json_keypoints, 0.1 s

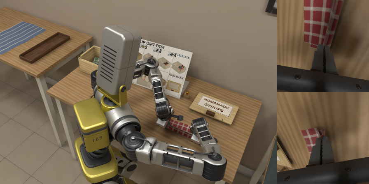R 455 -143 43, 34 22 -91, -76 -50 -40, 2. L 349 17 43, 34 22 -91, -77 -50 -40, 2. Base. Camera -191 -792 1150, 30 68 -67, 91 -41 0
{"right": {"points": [414.3, -169.2, 152.5, 463.4, -137.1, 47.2, 446.5, -148.1, 38.3]}, "left": {"points": [308.0, -9.0, 153.1, 340.3, 11.8, 38.9, 357.2, 22.8, 47.9]}, "base": [0.0, 0.0, 0.000]}

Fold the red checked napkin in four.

{"right": {"points": [402.6, -178.3, 143.0, 454.8, -144.1, 40.0, 439.8, -153.9, 31.1]}, "left": {"points": [294.6, -16.6, 142.7, 331.9, 7.5, 30.7, 347.0, 17.2, 39.6]}}
